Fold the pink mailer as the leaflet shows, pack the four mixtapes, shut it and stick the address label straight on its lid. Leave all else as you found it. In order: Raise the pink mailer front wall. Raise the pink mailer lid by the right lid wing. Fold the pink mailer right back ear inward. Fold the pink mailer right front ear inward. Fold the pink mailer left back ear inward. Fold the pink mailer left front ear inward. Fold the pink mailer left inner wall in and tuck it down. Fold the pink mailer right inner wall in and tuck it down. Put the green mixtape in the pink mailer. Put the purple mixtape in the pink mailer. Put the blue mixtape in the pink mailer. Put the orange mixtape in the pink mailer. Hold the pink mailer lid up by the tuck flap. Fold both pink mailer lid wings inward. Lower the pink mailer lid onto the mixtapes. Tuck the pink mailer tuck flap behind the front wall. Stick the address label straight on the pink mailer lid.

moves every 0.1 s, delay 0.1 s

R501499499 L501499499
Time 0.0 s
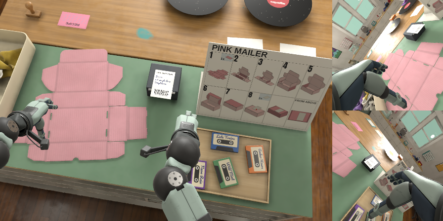C567 R514698314500600500520500598080t513490603i518589604m503589605r489590602e531657223 L418711329500600500480500402081t513510603i518411604m503411605r489410602e375669249

R501497499 L501497499
R500492498e500493501 L500492499e500493501
R500485498e501485501 L500485498e500485501
R500478498e500479501 L501478498e501479501
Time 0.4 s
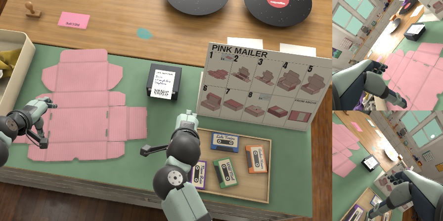C567 R514695314500600500520500598080t513490603i518589604m503589605r489590602e531654223 L418708329500600500480500402081t513510603i518411604m503411605r489410602e375666249

R501474499e497478501 L501473498e503477500
R501474499e497479501 L501473499e503477500
R501477499e499480501 L500477499e502479501
R501479499e500480501 L501479499e501479501
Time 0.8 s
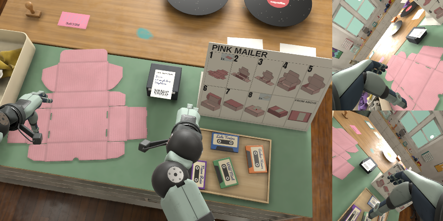C567 R514684314500600500520500598080t513490603i518589604m503589605r489590602e530645223 L418697329500600500480500402081t513510603i518411604m503411605r489410602e376656249

R501480499e501480501 L501479499e500480501
R501480498e501480501 L501479499e500480501
R500479498e500480501 L500479499e500480501
R500479499e500480502 L500480498e500480501
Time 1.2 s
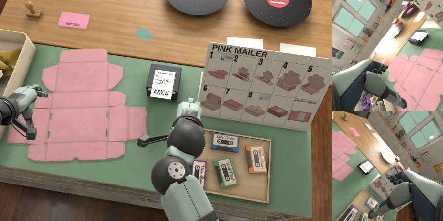C567 R514676314500600500520500598080t513490603i518589604m503589605r489590602e530636223 L418688329500600500480500402081t513510603i518411604m503411605r489410602e376647249

R500479499e500480502 L501479498e500479501
R501480499e501479501 L501479499e500479501
R501484498e503479501 L501483499e499481502
R501491498e503486501 L501491499e498488502
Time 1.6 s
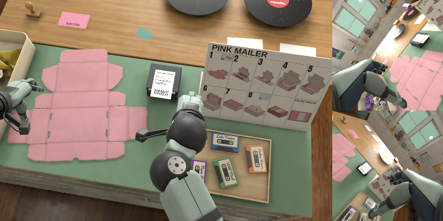C567 R514667314500600500520500598080t513490603i518589604m503589605r489590602e531627223 L418680329500600500480500402081t513510603i518411604m503411605r489410602e376639249

hold
hold
hold
R501498499 L500498498
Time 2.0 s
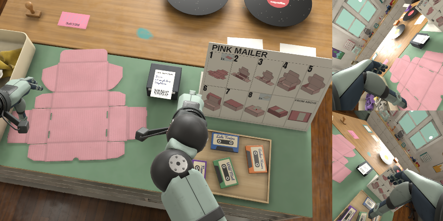C567 R514667314500600500520500598080t513490603i518589604m503589605r489590602e531626223 L418680329500600500480500402081t513510603i518411604m503411605r489410602e375638249

hold
B501504506
B504513521
B508525539
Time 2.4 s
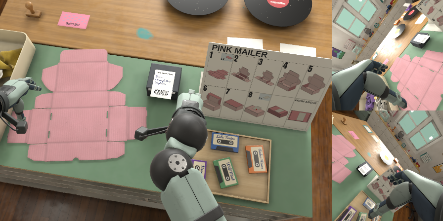C567 R511667316499600500518500598080t513490603i518589604m503589605r489590602e529626226 L414679328499600500482500402081t513510603i518411604m503411605r489410602e372638248

B511534553
B511537558
B510534553
B508526540
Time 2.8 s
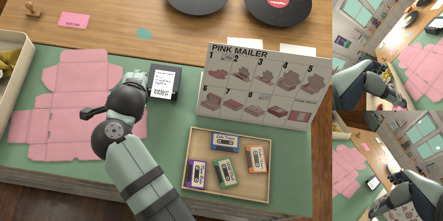C567 R475667331501600499502501600080t513490603i518589604m503589605r489590602e509626243 L377681328501600499498499400081t513510603i518411604m503411605r489410602e351638240

B504513521
hold
hold
hold
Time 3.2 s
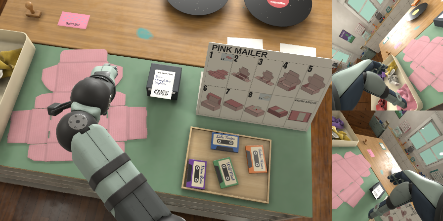C567 R470667331500600500498500600080t513490603i518589604m503589605r489590602e506626246 L372679324500600500502500400081t513510603i518411604m503411605r489410602e347637237

hold
hold
hold
hold
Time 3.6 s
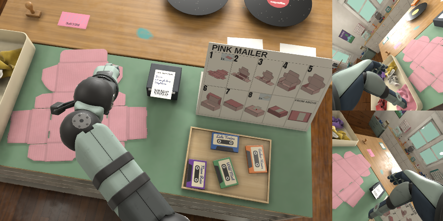C567 R468667332500600500498500600080t513490603i518589604m503589605r489590602e505626247 L370680325500600500502500400081t513510603i518411604m503411605r489410602e347638237

hold
hold
hold
hold
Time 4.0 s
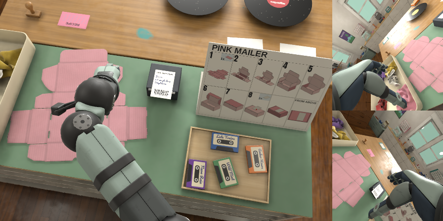C567 R469667332500600500498500600080t513490603i518589604m503589605r489590602e505626246 L371680325500600500502500400081t513510603i518411604m503411605r489410602e347638237

Ri499500500m500492500r500497501
Ri497500500m500471494r500480500
Ri496500500m501454476r501451484
Ri496500500m502458464r502449462
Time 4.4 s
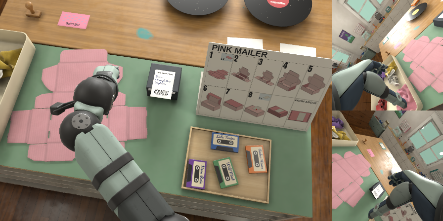C567 R468667332500600500498500600072t513490603i515589604m503560598r490566601e505626247 L371680325500600500502500400081t513510603i518411604m503411605r489410602e347638237

Rm502477467r502467457
Rr501490472
Rm500498493r501499489
Rm500499495r500500495
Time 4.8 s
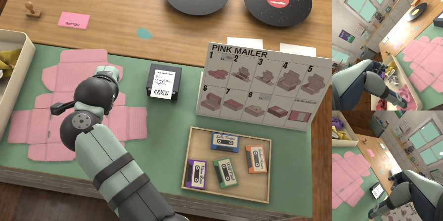C567 R468667332500600500498500600060t513489603i513588604m505537566r491533560e505626247 L371680325500600500502500400081t513510603i518411604m503411605r489410602e347638237

R501503498t500502501i500497501r500501496 L502502499500501500500t500498501i500502501m500502500r500503500
R500512495501498500500t500505501i500494501m500500498e511503505 L505511501500504500500t500496501i500505501m500505500r500505500e492508508
R498523491502497501500t500508500i500491497e522507509 L509521504500508500500t500496501r500505500e486516515
R496534489503495501500t500510496i500490492e531512515 L514531508500513500500t500495500i500505500m500505500r500505500e481524521
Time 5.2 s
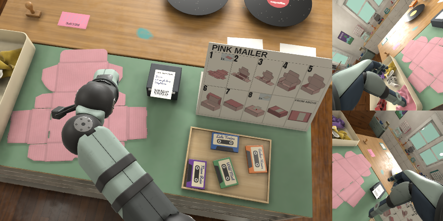C567 R468672330500600501496499600053t513493604i513581606m505536562r491534556e510627248 L373685326500600500496500400079t513507604i518416605m503414605r490414602e344641240

R495540487503494501500t500510494i500492489e532515518 L517536510500515500500t500494500i500505500m500505500r500505500e482527524
R495543486503494501500i500494488e527514516 L517539510500516500500t500495500i500505500m500505500r500505500e486524522
R496543486503495501500i500493493e520512511 L517539510501516500500t500494500i500505500m500505500r500505500e491520518
R496544483504494501500i501491496 L518539509501517500500t500494500i500505500m500505500r500505500
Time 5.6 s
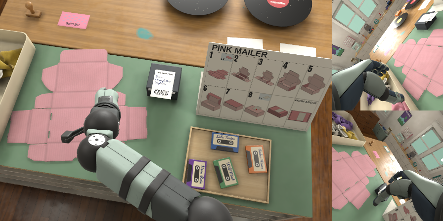C567 R465690325498600506488494599031t514509605i513569592m505537563r491534556e521632254 L380701331500600500473500404067t513500604i518422605m503420605r490420602e338651249

R496543483504494501500t499495491i501496499 L518539510500516500500t500494500i500505500m500505500r500505500
R495542485503494501500t499499488i501497500 L518539511500516500500t500494500i500505500m500505500r500505500
R494544486503494501500t499505491i500497500 L519541511500516500500t500495500i500505500m500505500r500505500
R494544485503494501500t500509494 L517539510501516499500t500495500i500505500m500505500r500505500
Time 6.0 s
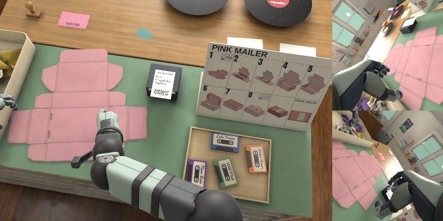C567 R463709319496599511479488597030t513507594i514563592m505537563r491534556e524636258 L387718336499600500451499413053t513493604i518428605m503426605r490427602e338657258

R495544484503494501500t501510497 L516538509501516499500t500495500i500505500m500505500r500505500
R495544484503494501500t500502500i500496499m500500499r500500499e494515526 L516538508500516500500t500495500i500505500m500505500r500505500
R494545484504494502500t500497500i500499500m501500500r500499500e488515529 L518539508500516500500t500495500i500505500m500505500r500505500
R494545483504494502500t500501499e480514528 L518540510501516500500i500505500m500505500r500505500
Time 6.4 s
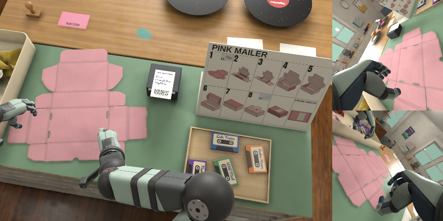C567 R460731312493598516470482594023t513512591i514560591m505537562r491534555e521641268 L396737340500600500429500429040t513487604i517435605m504433605r490434602e341664267

R494543482503494501500t500502499i500499500e480521532 L517540510501516500500t500496500i500505500m500505500r500505500
R493537486503495501500t500510498i501492497m500500498r500501498e495540539 L516537509500514500500t500496500i500505500m500505500r500505500
R496522492t500501500i500501500m499500500r500501500e505538530 L515533510500513499500t500496500i500505500m500505500r500505500
R500508497t501500500e506520513 L512522507500509499500t500496500i500505500m500505500r500505500
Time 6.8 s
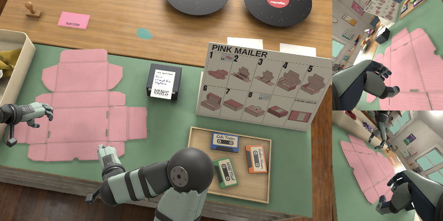C567 R457743308491598519465479591015t513519590i515556590m506537561r491534555e517653282 L401752345500600500417500444031t513483604i517440605m504439605r490439602e347672278

Rt500499501r500500501e503505502 L506508502501504500500t500496500i500505500m500505500r500505500
Lt500496500i500505500m500505500r500505500
Rt500501500 Lt500496500i500505500m500505500r500505500
Lt500496500i500505500m500505500r500505500
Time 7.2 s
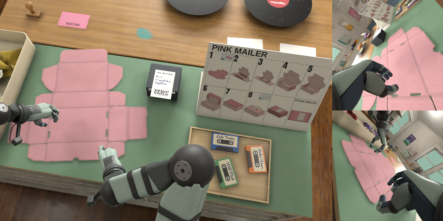C567 R457743307491598519465479591018t513518591i514561591m505536562r491534555e517654282 L402754345500600501415500447021t513479604i517446605m504445605r490445602e349673279

L500500500t500496500i500505500m500505500r500505500
Lt500496500i500505500m500505500r500505500
Lt500496500i500504500m500505500r500505500
Lt499495500r500503500
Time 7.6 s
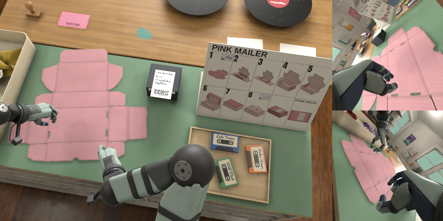C567 R457744308491598519465479591018t513518591i514561591m505536562r491534556e517654282 L402754345500600501415500447010t513474605i517452606m504451605r490451602e349674279

Lt499495500
R500500499 Lt500498500
R498506499500499499500 L502503501500501500500t501494498i500503499m500502499
R496513499499499499500 L505508502500503500500t500498500i501500500m500501500
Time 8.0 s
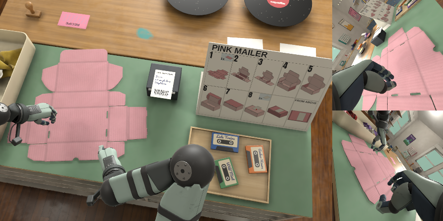C567 R457744307491598519464479591018t513518591i514561591m505536562r491534555e517655283 L403754346500600501415500447004t513470604i517454605m504453605r490452602e349674280

R494521500498498499500 L507513503500504500500i500499500
R493526500498498499500 L509515505500504500500m500499500
R493527500499497499500 L509515505500505500500
R493524500499497499500 L508514504500506500500
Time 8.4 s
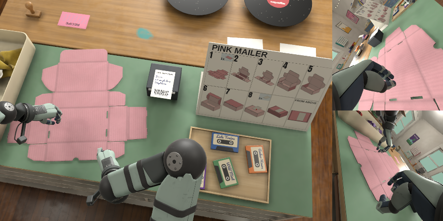C567 R454755308493598516461483590018t514518591i514561591m505536562r491534556e513663289 L406761348500600500412500453003t513469605i517453605m504453605r490452602e353678284

R495520500499498499500 L506513503500505500500
R496517499498498499500 L505512502500505500500
R497514499498497499500e509519505 L503511501500505500500
R497512499499497499500 L501510500500505500500
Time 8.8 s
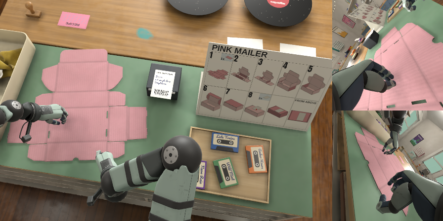C567 R452763308494599513457486589018t514518591i514561591m505536562r491534556e514671292 L408766349500600500408500460003t513469605i517453605m504453605r490452602e357682287

R498510499499498500500 L500509499
R498508499 L500507499
R499507499 L500506499
R500506499 L500506499500501500500
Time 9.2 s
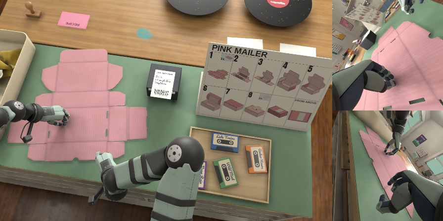C567 R451767308494599512456487589018t514518591i514561591m505536562r491534556e515675293 L408770349500600500407500462003t513469605i517453605m504453605r490452602e358684288

R500503500 L500504500
R499502500 L500505500
hold
R500500500 L500506499t499499500
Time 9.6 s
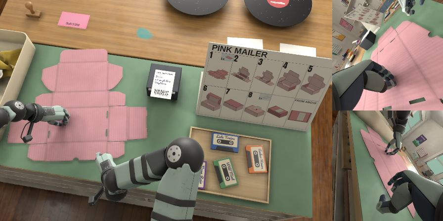C567 R451768308494599512456486589018t514518591i514561591m505536562r491534556e515677294 L408770350500600500407500463004t514469605i517453605m504453605r490452602e359685288

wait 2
Lt498498499
L501506498
L504506497
L507506496
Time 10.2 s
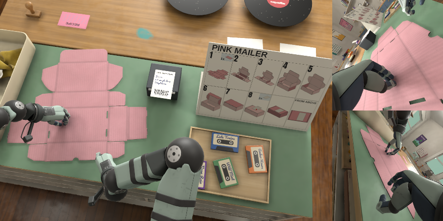C567 R451768308494599512456486589018t514518591i514561591m505536562r491534556e515677294 L408770350500600500407500463005t512470605i517453605m504453605r490452602e359685288

L512505494t499496499
L516505491500500500500
L518505490t502493499
L518505490t504493499
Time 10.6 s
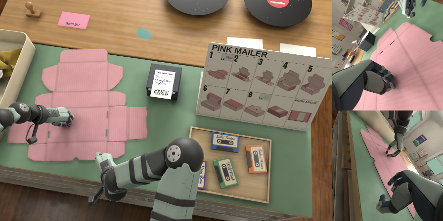C567 R451768309494599512456487589018t514518591i514561591m505536562r491534556e515677294 L413770348500600500407500463006t507471604i517453605m504453605r490452602e360684289

L518505489t506493499
L518505489t507494499
L518505490t507495499
L518505491t507497500
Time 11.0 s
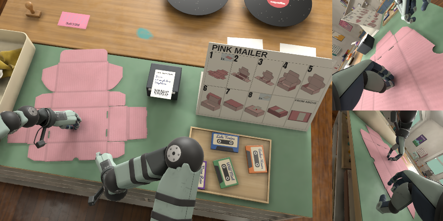C567 R451768308494599512456487589018t514518591i514561591m505536562r491534556e515677294 L420770345500600501407500463000t510466604i517454605m504453605r490452602e362683290

L515504492t507498500
L511504492
L507504494t505499500i501498501
Lt504500500i501497501
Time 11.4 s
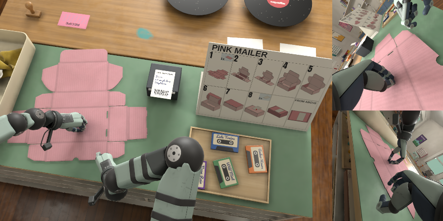C567 R451768308494599512456487589018t514518591i514561591m505536562r491534556e515677293 L425770343500600500407500463000t513465604i517454605m504453605r490452602e364683290

Lt504501500
hold
Ri503495503m500496501r500497502 L501504496t503502501
Ri503494503m500499505r500500507
Rm500503509r499502508 Lt502503501i500496501
Ri501506503m500504509r499502509 Lt502503501i500496501
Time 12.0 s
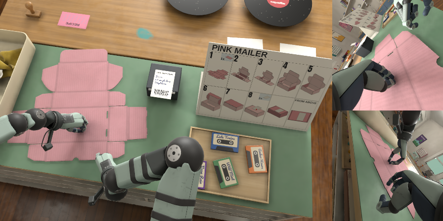C567 R451768308494599512456487589015t514518590i516557594m505534565r491533560e515677293 L425770343500600500407501463000t514466604i518454605m504453605r490452602e364683290

Ri501513503m499505509r499503508 Lt502504501
Ri501513503m499506509r499504508 Lt501504501
Ri501514502m500506509r500505508 Li500497502
Ri501514500m500507508r500506508 Lt501505502
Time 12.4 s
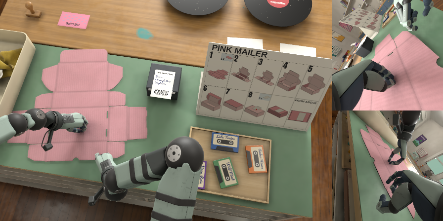C567 R451768308494599512456487589024t514518590i518569598m504541577r490537570e515677293 L425770343500600500407501463001t514466604i518453605m504453605r490452602e364683290

Ri501514499m501508508r500507508
Ri501513499m500509507r500507508 Lt500504501
Rm500510507r500508507 Lt500505501i500495501
Ri500507500m499510506r500509507
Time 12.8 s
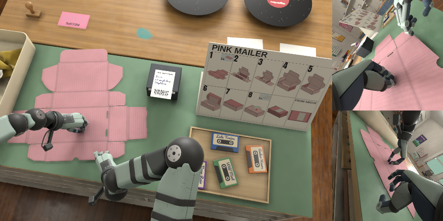C567 R451768308494599512456486589038t514518590i519586598m505551587r490545581e515677293 L425770343501600500407501463001t514467605i517454606m504453605r490452602e364683290

Ri500505500m499511506r500510506 Lt499505501
Ri500505500m500512505r500510505
Ri500505500m500512504r499511505 Li501495501
Ri500505499m500513503r499512504 Lt499506501
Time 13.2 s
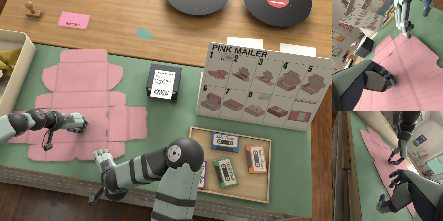C567 R451768308494599512456486589048t514518591i519593598m504565595r490557588e515677293 L425770343501600500407501463002t514467604i517454606m504453605r490452602e364683290

R500499499i500505499m500513502r499512503
Ri501505499m500514501r499513502
Ri501504499m500512500r500512501 Lt498506501
Ri501504499m500510501r500509501
